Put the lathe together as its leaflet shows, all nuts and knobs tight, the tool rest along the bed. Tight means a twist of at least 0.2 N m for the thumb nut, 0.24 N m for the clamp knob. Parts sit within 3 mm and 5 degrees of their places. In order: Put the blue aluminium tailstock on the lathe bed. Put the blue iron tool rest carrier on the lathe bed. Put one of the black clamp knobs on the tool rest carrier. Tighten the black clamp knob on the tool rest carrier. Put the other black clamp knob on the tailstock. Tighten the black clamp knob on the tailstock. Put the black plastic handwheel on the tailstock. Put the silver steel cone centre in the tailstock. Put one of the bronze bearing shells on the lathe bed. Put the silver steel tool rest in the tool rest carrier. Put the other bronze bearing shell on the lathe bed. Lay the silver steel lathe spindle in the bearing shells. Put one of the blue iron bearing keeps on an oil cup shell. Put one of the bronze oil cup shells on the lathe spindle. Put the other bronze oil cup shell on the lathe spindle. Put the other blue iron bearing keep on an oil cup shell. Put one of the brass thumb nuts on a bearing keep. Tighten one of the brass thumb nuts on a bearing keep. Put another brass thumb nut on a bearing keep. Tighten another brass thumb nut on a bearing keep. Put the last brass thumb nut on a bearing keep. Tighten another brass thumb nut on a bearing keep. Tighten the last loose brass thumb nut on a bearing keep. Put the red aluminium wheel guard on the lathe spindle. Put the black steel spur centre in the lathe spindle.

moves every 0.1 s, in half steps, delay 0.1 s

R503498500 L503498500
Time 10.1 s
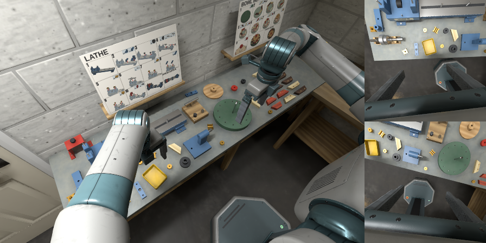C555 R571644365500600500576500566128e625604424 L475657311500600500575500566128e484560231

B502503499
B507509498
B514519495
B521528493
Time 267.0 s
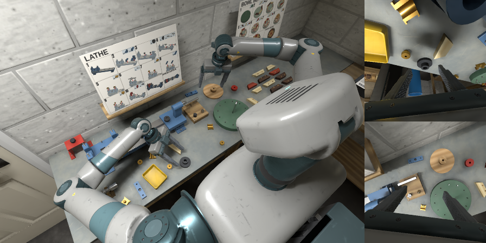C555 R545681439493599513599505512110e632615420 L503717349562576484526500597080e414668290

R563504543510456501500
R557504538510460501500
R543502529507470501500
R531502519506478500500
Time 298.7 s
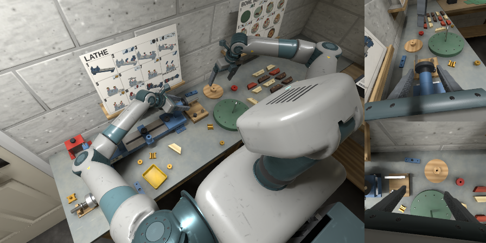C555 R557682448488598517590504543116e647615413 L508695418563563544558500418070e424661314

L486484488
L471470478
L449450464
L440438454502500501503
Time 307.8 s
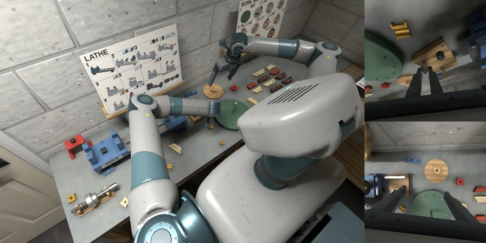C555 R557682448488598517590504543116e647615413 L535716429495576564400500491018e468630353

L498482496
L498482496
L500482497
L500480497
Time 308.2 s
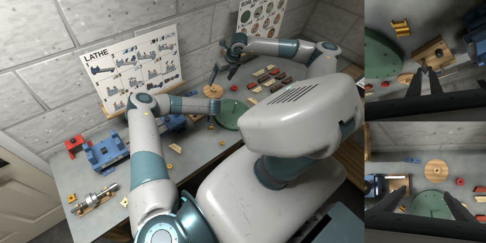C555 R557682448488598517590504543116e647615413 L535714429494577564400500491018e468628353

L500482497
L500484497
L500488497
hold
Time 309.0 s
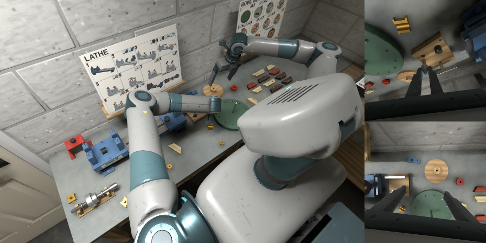C555 R557682448488598517590504543116e647615413 L535711429494577564400500491018e467626354

L500444463498496496500
L496438452497492492500
L492444448492484482500
L485456447488476474500
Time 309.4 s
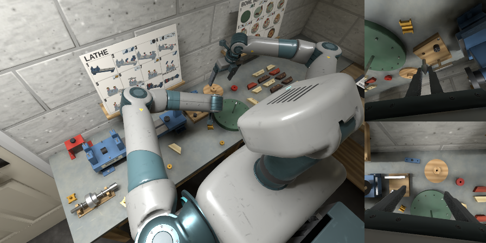C555 R557682448488598517590504543116e647615413 L535702424495577563401503489018e465622353

L479468451485470469500
L478474449485468466500
L478476449485468466500
L478476449485468466500
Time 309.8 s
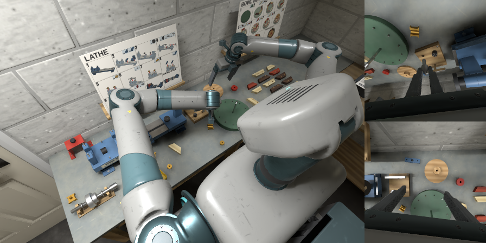C555 R557682448488598517590504543116e647615413 L532697416499583556406518472018e456621350

L475476449483468467500
L475478449483468467500
L476478448483468467500
L479478448483468467500
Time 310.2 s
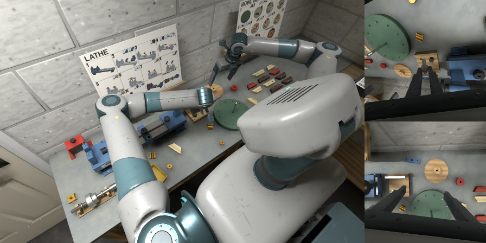C555 R557682448488598517590504543116e647615413 L528694408506587549418532453018e447623346

L478476449485468466500
L478478449485468466500
L474480451485468466500
L470480456483468467500
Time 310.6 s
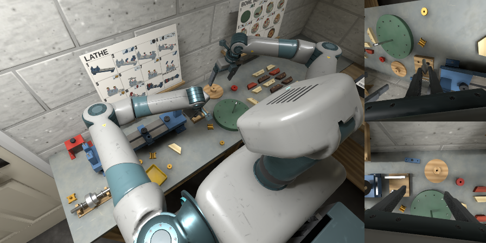C555 R557682448488598517590504543116e647615413 L525690400515589543435542436018e437627340

L467484461483468467500
L465488467482468466500
L461494475485468466500
L457498482485468466500
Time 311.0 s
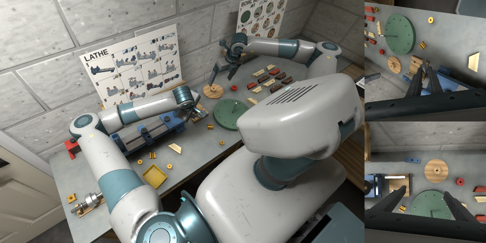C555 R557682448488598517590504543116e647615413 L519688394524589538457545422018e428632332

L455500488485468466500
L454502489485468466500
L452504491485468466500
L452504488485468466500
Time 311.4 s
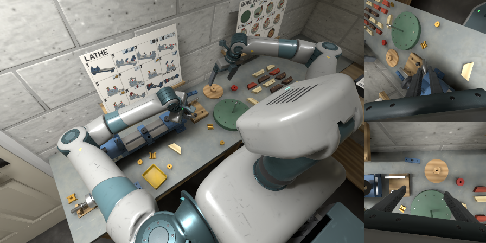C555 R557682448488598517590504543116e647615413 L512688392535587535481544412018e420638322

L452504488485468466500
L451502490485468466500
L452504491485468466500
L453504494485468466500
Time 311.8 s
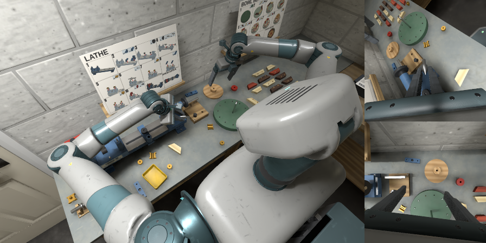C555 R557682448488598517590504543116e647615413 L504689391545582535506537407018e413644311

L456504493485468466500
L456504493485468466500
L454504495485468466500
L452506501485468466500
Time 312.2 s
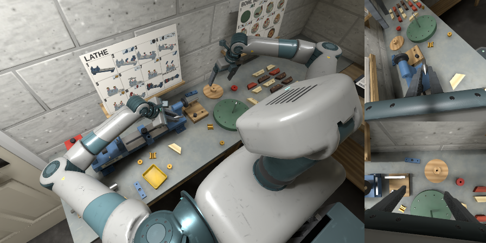C555 R557682448488598517590504543116e647615413 L497690390554576537529525408018e409650300

L447506513485468466500
L441510529485468469500
L440512546487472473500
L447516555490476475500
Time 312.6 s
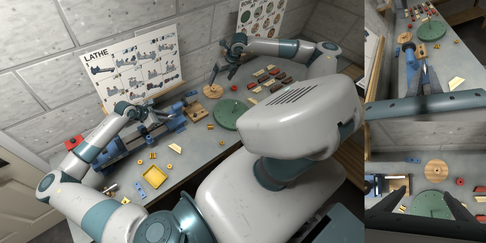C555 R557682448488598517590504543116e647615413 L488692393560568541549509413018e406655292

L470514551493484484500
L490514536
L503508518
L505502507500498500500
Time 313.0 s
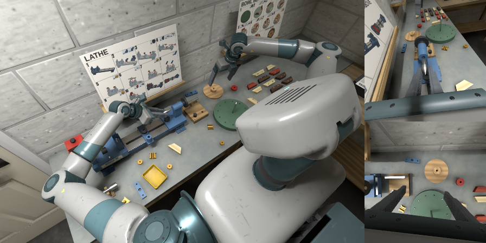C555 R557682448488598517590504543116e647615413 L483694401563564543556500417018e409658292

hold
hold
L500498497
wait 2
L503498497
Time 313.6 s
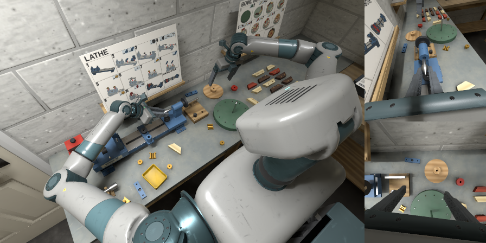C555 R557682448488598517590504543116e647615413 L484695402563565544557500418018e409658294

L504498495500498497500
L507500495
L508500497
L508498499
L509498502
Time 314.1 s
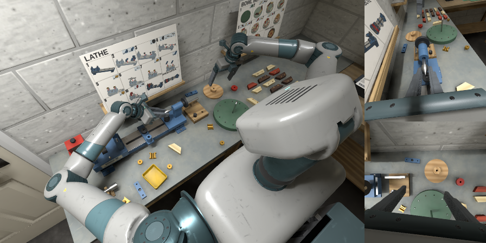C555 R557682448488598517590504543116e647615413 L484695402563564544558499418018e409659293

L509498502
L507498501
L507498501
L509498502
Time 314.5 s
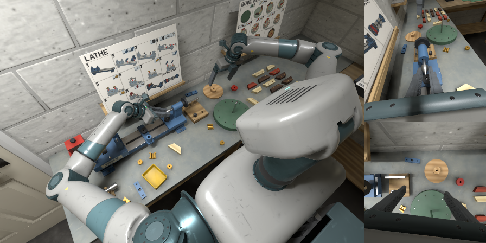C555 R557682448488598517590504543116e647615413 L486695402563564544558499418018e410659294

L510498503
L510498503
L509496502
L507498501
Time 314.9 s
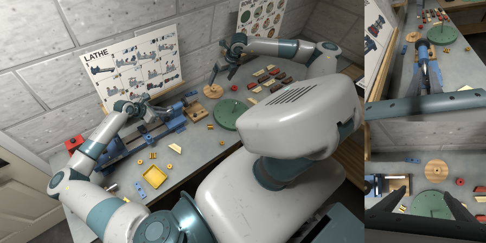C555 R557682448488598517590504543116e647615413 L487695403563564544558499418018e411660295

L507498501
L507498501
L507498501
L507498501
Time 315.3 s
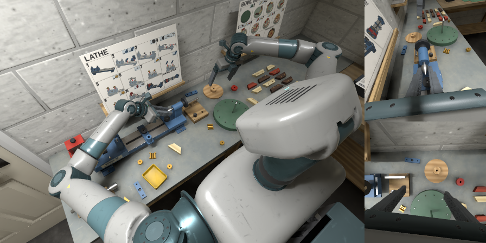C555 R557682448488598517590504543116e647615413 L488695404563564544558499418018e411660297

L507498501
L507498501
L509498502
L509498502
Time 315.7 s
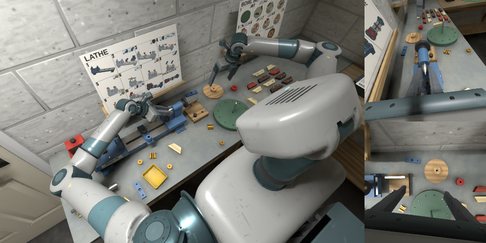C555 R557682448488598517590504543116e647615413 L489695405563564544558499418018e412660298

L507498501
L506498500
L504498498
hold
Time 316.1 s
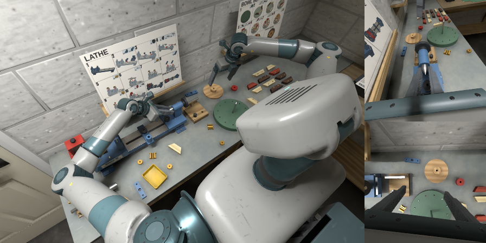C555 R557682448488598517590504543116e647615413 L490695406563564544558499418018e413660299

hold
L503498497
L506498500
L509498502
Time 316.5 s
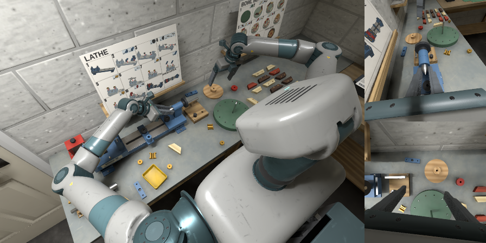C555 R557682448488598517590504543116e647615413 L491695406563564544558499418018e413660299

L512498505
hold
L512498505
hold
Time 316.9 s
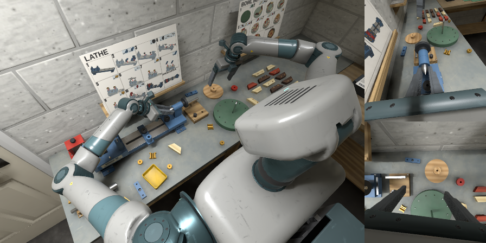C555 R556682448488598517590504543116e647615413 L491695406563564544558499418018e413660300

L513498506
hold
hold
L515498507
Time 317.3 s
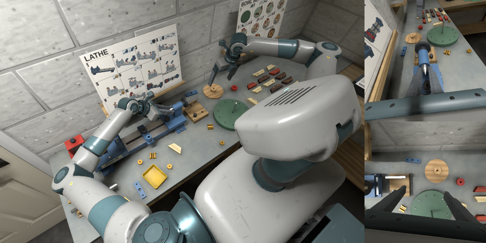C555 R556682448488598517590504543116e647615413 L491695406563564544558499418018e413660300

hold
hold
hold
L506498500
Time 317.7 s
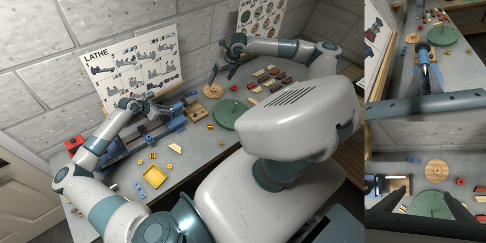C555 R556682448488598517590504543116e647615413 L491695406563564544558499418018e413660300

L507498501
hold
L509498502
hold
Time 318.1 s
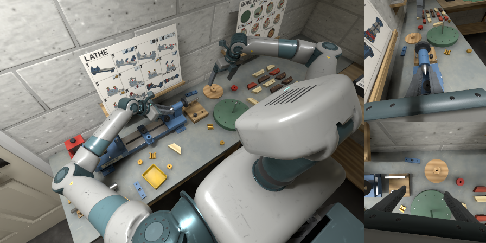C555 R557682448488598517590504543116e647615413 L491695406563564544558499418018e413660299

hold
hold
L506498500
L504500498
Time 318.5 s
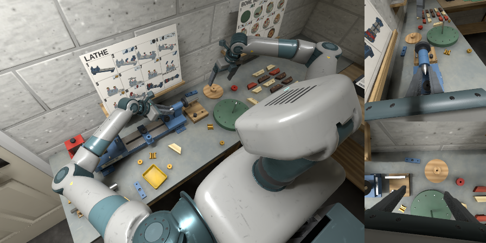C555 R557682448488598517590504543116e647615413 L491695406563564544558499418018e413660299

L503500497
hold
hold
hold
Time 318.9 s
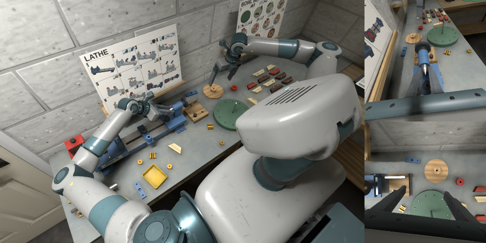C555 R557682448488598517590504543116e647615413 L491695406563564544558500418018e413660299

hold
L501498496
hold
hold
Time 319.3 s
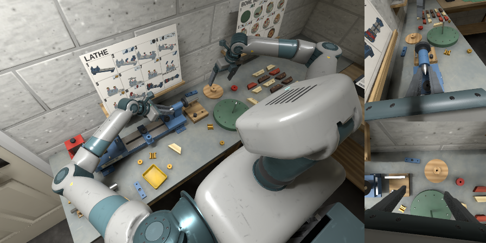C555 R557682448488598517590504543116e647615413 L491695406563564544558500418018e413660299

hold
L498498493
hold
hold
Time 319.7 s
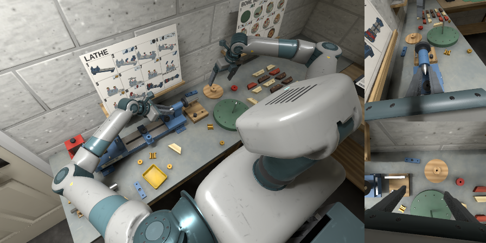C555 R557682448488598517590504543116e647615413 L491695406563564544558500418018e413660299

hold
hold
L497498495
hold
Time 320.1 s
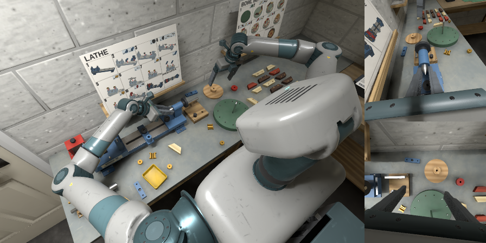C555 R557682448488598517590504543116e647615413 L490695406563564544558500418018e413660298

hold
hold
L500498494
hold
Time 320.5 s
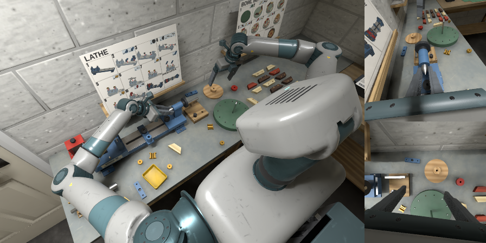C555 R557682448488598517590504543116e647615413 L490695405563564544558499418018e412660298

hold
hold
hold
hold
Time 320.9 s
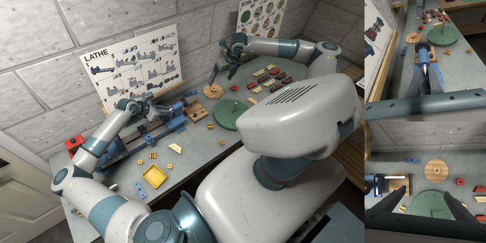C555 R557682448488598517590504543116e647615413 L490695405563564544558500418018e412660298

hold
hold
L503498497
hold
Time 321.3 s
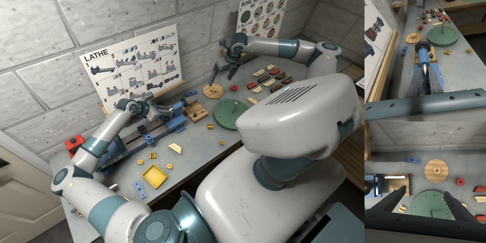C555 R557682448488598517590504543116e647615413 L490695405563564544558500418018e412660298

L504498498
L506498500
L506498500
L506498500
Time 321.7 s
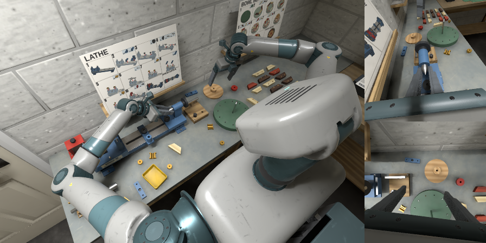C555 R557682448488598517590504543116e647615413 L490695406563564544558499418018e413660298

L506498500
hold
hold
hold
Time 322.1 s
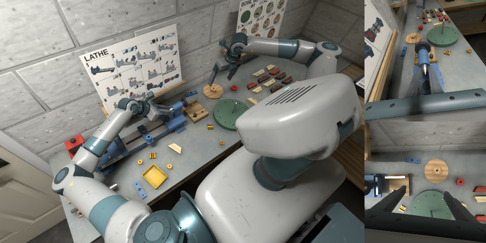C555 R557682448488598517590504543116e647615413 L491695406563564544558499418018e413660299

hold
hold
hold
L500498497
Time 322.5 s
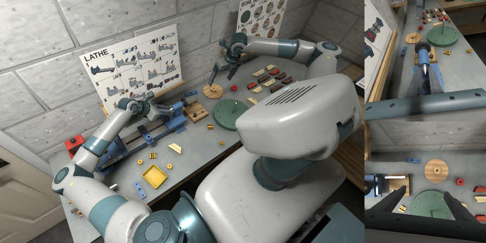C555 R557682448488598517590504543116e647615413 L491695406563564544558499418018e413660299

hold
hold
hold
hold
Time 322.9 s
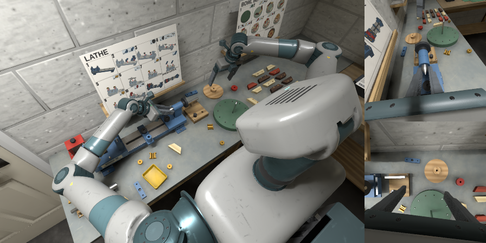C555 R557682448488598517590504543116e647615413 L491695406563564544558499418018e413660299

hold
hold
hold
L500498497500500500515
